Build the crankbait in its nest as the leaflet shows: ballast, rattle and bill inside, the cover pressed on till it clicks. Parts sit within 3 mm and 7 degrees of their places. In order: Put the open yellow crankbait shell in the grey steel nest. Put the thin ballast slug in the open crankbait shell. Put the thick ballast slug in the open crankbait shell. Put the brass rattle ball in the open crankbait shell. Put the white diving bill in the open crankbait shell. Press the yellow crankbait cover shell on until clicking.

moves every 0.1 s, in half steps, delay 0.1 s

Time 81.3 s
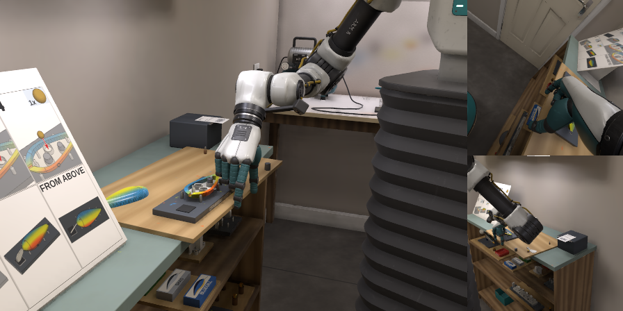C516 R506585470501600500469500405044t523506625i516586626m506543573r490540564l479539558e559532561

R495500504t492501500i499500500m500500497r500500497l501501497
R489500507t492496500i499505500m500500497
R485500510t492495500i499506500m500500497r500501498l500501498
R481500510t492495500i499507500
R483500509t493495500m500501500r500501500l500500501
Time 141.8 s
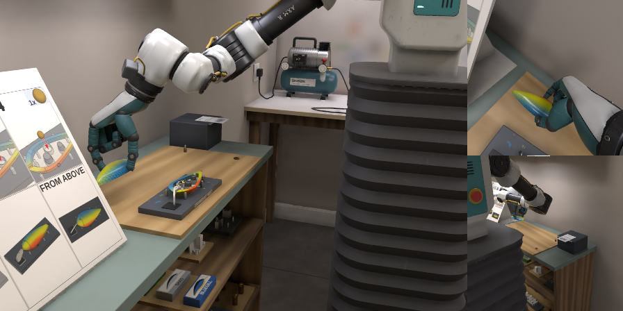C516 R445568460514598488402515511026t515518624i515574625m507544565r490541557l479541552e495519542

R502480497498448483500
R504482498500448484500
R504484498502450485500r499501499
R506484497502448485500
R507484495504448486500
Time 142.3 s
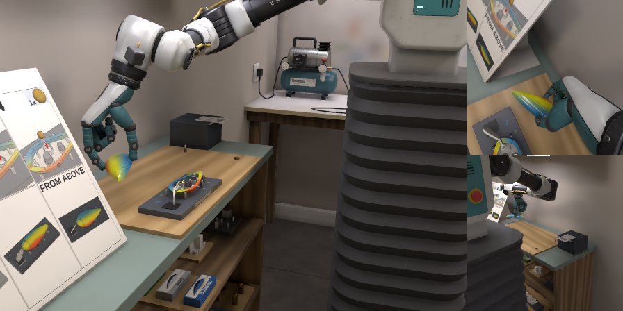C516 R447564458531595500410529468027t515518624i515574625m507545563r490542556l478542551e488507544

R511484497504448489500
R514488496504448489500
R514490499505446491500
R517490498504446493500
R519490499504446498500
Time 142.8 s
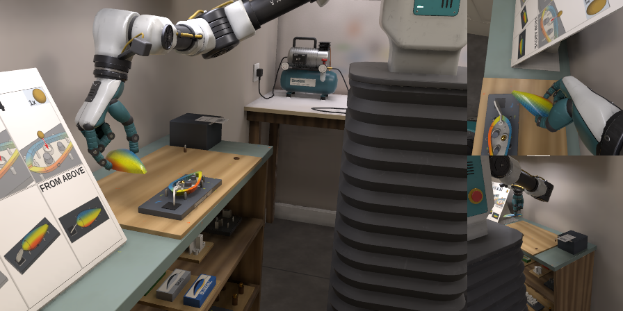C516 R449562456535591520436539434027t515518624i515574625m507545563r490543556l478542551e489510536

R521492500504446498500
R523494504503446499500
R525494505500446500500
R524494507499446502500
R526496508497446501500
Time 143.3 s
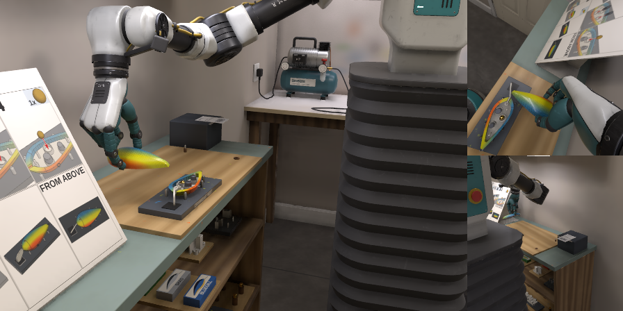C516 R454561456523591536474541413027t515518624i515574625m507545563r490543556l478542551e491513531

R526498510496446502500
R529498514495446501500
R530498515493448500500
R532500516489448498500
R531500518487448499500
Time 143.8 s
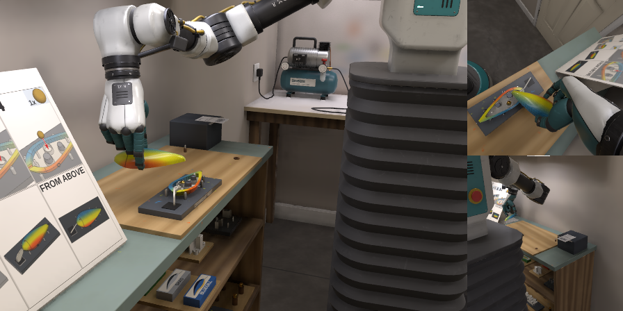C516 R459562457507592538512537408027t515518624i515574625m507545563r490543556l478542551e490513532

R532502521488448497500
R532504521486448496500
R534504522485450494500
R532506525484450491500
R533508526485448489500
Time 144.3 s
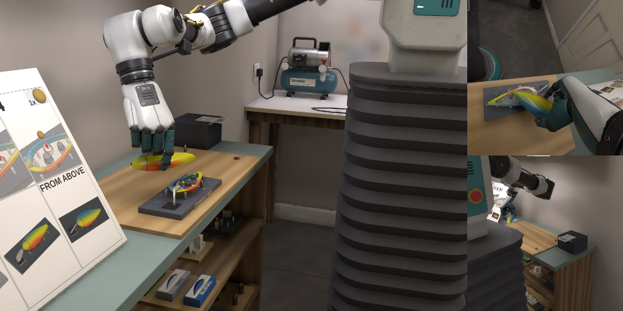C516 R467564461495596526557525422027t515518624i515574625m507545563r490543556l478542551e487506540

R532510525484448488500
R532512525485450487500
R532514525487450483500
R533518523489450482500
R527520520491454483500
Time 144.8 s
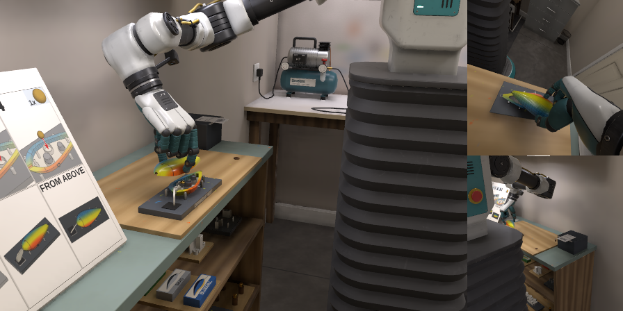C516 R474568464499599513587507452027t515518624i515574625m507545563r490543556l478542551e488508540

R524524518492462486500
R517520514494474490500
hold
R505500507500496500500
hold
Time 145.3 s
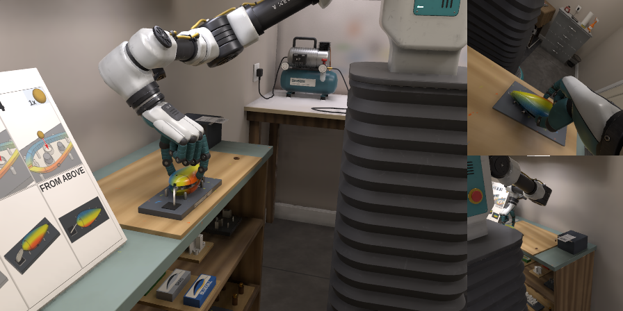C516 R477572466504599510596499471027t515518624i515574625m507545563r490543556l478542551e491514536

hold
hold
R501502503502502501500
R501506503504502500500
R502510504
R504510505
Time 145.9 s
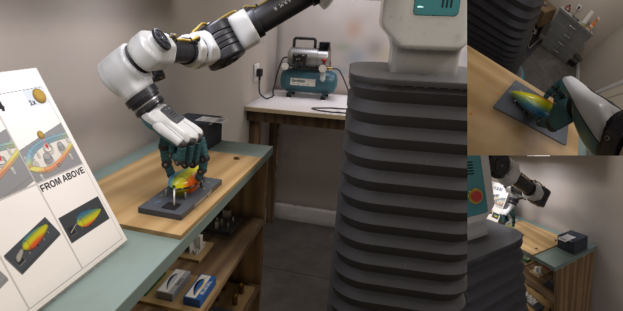C516 R477574466504599512595499470027t515518624i515574625m507545563r490543556l478542551e493516534

hold
hold
hold
hold
hold
R503502506
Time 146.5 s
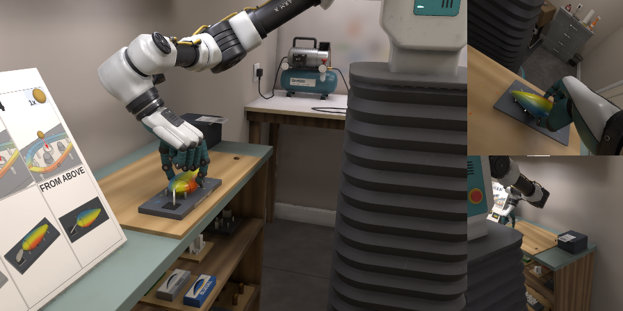C516 R477575466504599512595500470027t515518624i515574625m507545563r490543556l478542551e493517533

R503504506
R504506505
R502508504
hold
hold
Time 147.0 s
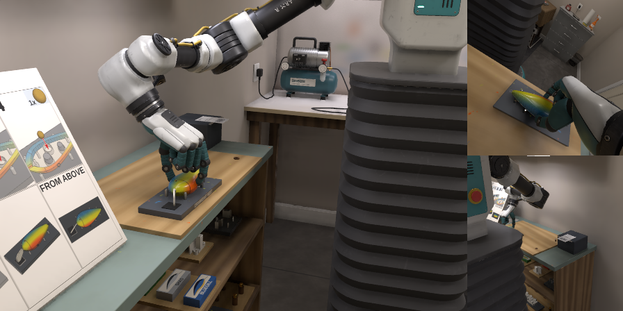C516 R477575466504599512595500470027t515518624i515574625m507545563r490543556l478542551e493518533

hold
Rt500506499i501494499
R503506506t499500500i500499500
Rt500498500i500502500
Rt500496500i500504500
Rt500495500i500506500m500499503r500499502l500499501
Rt500495500i500505500m500500506r501497503l500500503
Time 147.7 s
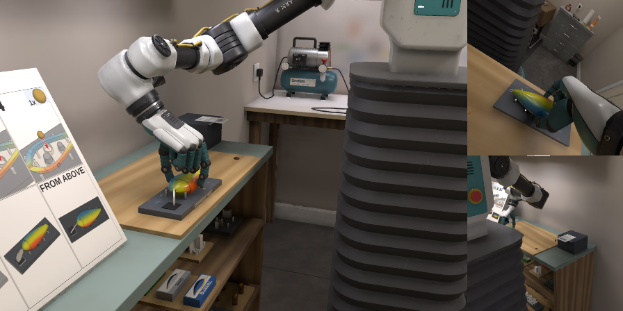C516 R477576466504599512595499470032t515515624i515578625m507545563r490542556l478542551e494518533

Rt500498500i500504500m500500506r500498506l500499504
Ri500503500m500500506r500499504
R502494501m499499505r500500503l501498504
R500490496i500499500m499499504r500500502
R500490496m500500503r500500502l501499503
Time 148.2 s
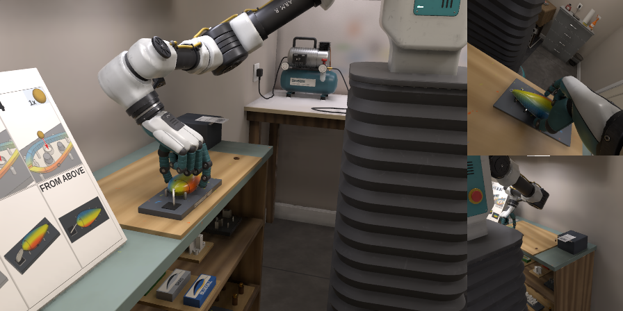C516 R477576466504599512595500470037t515512624i515583625m507544571r490540562l478540556e494518533

Rr500500502
R502496504r500500502l500500502
Rr500500502
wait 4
R504498505
hold
hold
hold
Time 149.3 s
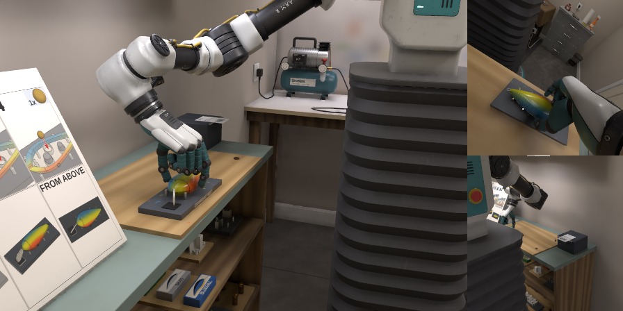C516 R477576464504599512595500470036t515512624i515582625m507544574r490540566l478539560e494519531

Rt500505500i500495500
hold
Ri500495500
Rt500499500i500495500
Rt500499500i500500501
Rt500505500i500495500m500500499l501500499
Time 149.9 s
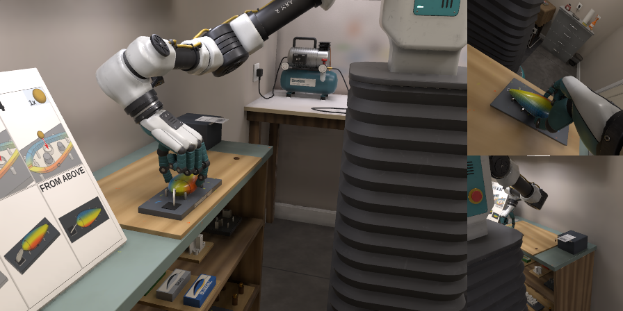C516 R477576464504599512595499470032t515514624i515577625m507544574r490540566l478539560e494519531

Rt500512499i501490499m500500497r500500497l501500497
Rt501515498i502486497
R504494505m500500497r500500497
R504486505t501516497i502485497m500500497r500500497l501500498
R504484505t501515498m500500497l501500498
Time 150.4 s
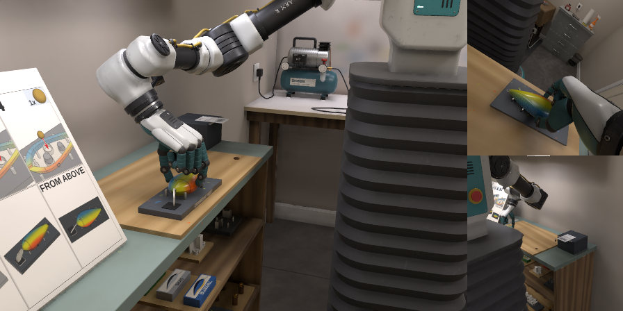C516 R477575464504599512595499470028t515516624i516576625m507544570r490540562l479539556e494518532

Rm500500497r500500497l500500498
Rm500500497r500500497l500500498
R501496505
Rm500500497r500501498l500501498
hold
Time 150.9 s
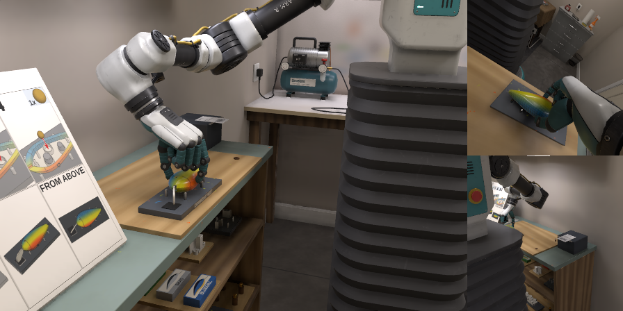C516 R477574464504599512595500470029t515516624i516575625m507544566r490540558l479540553e493518532

Rm500500497r500501498l500501498
R504496505
hold
Rm500501499r499502499l500501499
hold
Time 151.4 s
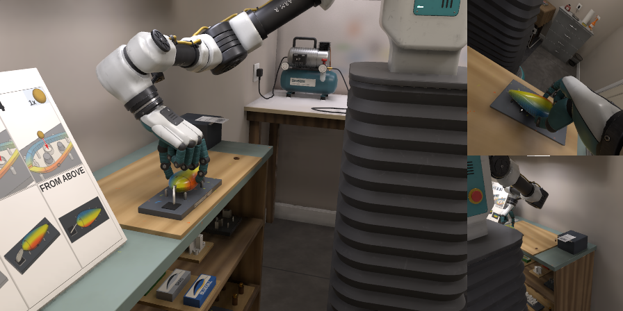C516 R477574464504599512595500470029t515516624i516575625m507544563r490541556l478541551e493517532

hold
R500498507500506500500
R500502507500510500500
R500506507500510500500
R503508506
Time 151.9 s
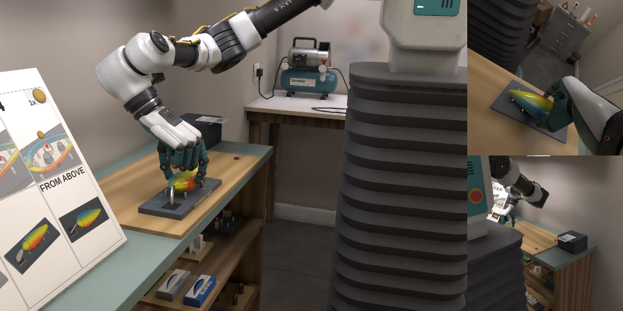C516 R476575465505599512594499466029t515516624i516575625m507545562r490542556l478542551e493517533

R503504506
hold
hold
hold
hold
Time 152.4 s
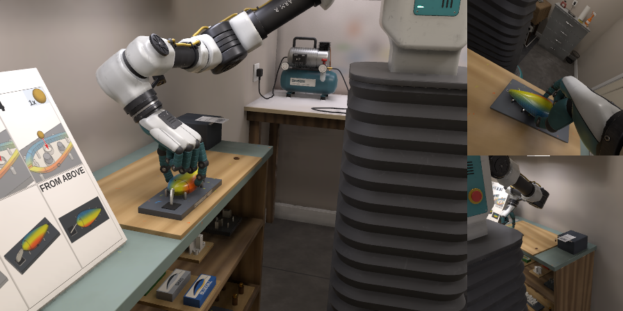C516 R476576465505599512594499465029t515516624i516575625m507545562r490542556l478542551e493517533

Rt502515498r500501500
hold
hold
hold
hold
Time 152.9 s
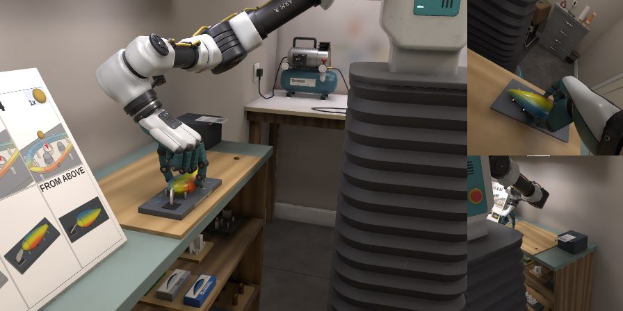C516 R476576465505599512594499465029t516516624i516575625m507545562r490543556l478542551e493517533

hold
hold
hold
Rt501508499i500493499
Rt499500500i500500501
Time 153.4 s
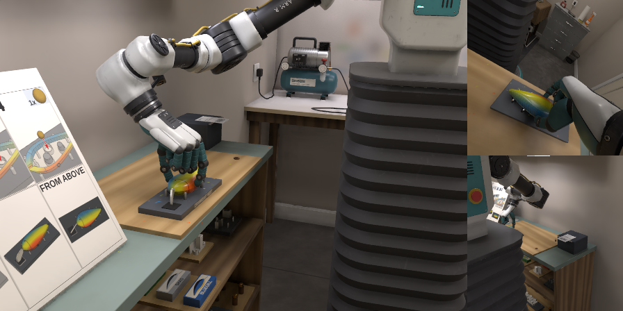C516 R476576465505599512594499465029t516516624i516575625m507545562r490543556l478542551e493517533

Rt500498500i500502500
Rt500496500i500504500
Rt500495500i500505500m500499503r500499502l500499501
Ri500505500m500499507r500500504l501497503
Rt500498500i500503500m500498507r500499504l501498505
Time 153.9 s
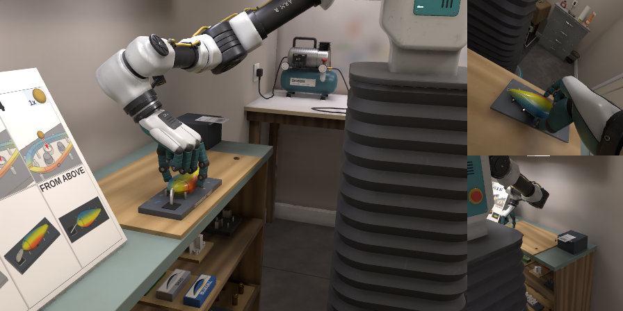C516 R476576465505599512594499465037t515511624i515581626m507544565r490542558l478540552e493517533

Ri500501500m500499507r500498507
Rt500501500m500500505l500500502
Rr500499504l500501503
Rm500501502r500500502
Rl500500503
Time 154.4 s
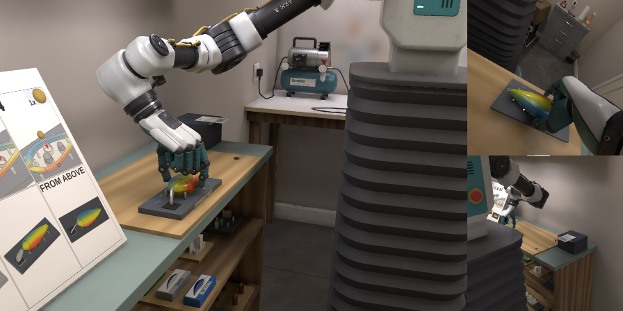C516 R476576465505599512594499465037t515511624i515583626m507543573r490540565l478540557e493517533

Rr500500501
R502494504
R502478504l501500501
R501454505
R502428508
R504416509
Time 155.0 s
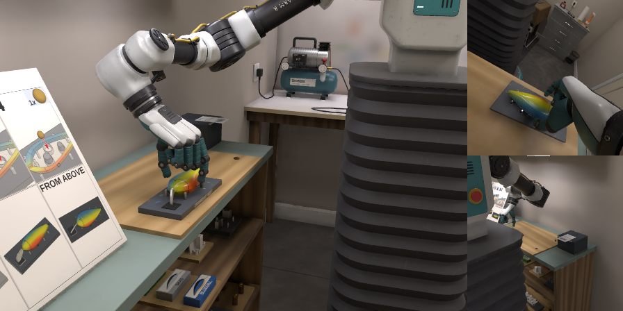C516 R476570465505599512594499465037t515511624i515583626m507544574r490540566l479539560e490512535

R505420507
R506438506
R503464506
R503484506
hold
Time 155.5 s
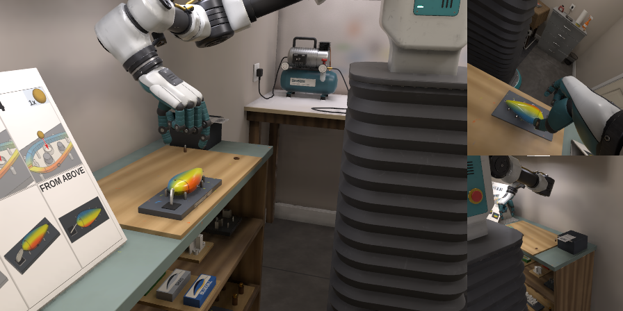C516 R477556465505599512594500465037t515511624i515583626m507544574r490540566l479539560e486503538

R505498507
hold
hold
hold
hold
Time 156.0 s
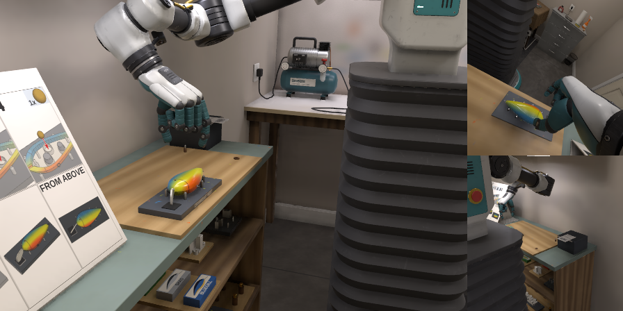C516 R477556465505599512594499465037t515511624i515583626m507544574r490540566l479539560e486503538

hold
hold
hold
hold
hold
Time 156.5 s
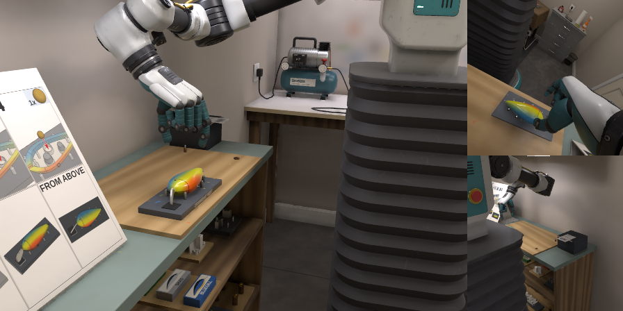C516 R477556465505599512594499465037t515511624i515583626m507544574r490540566l479539560e486503538

done
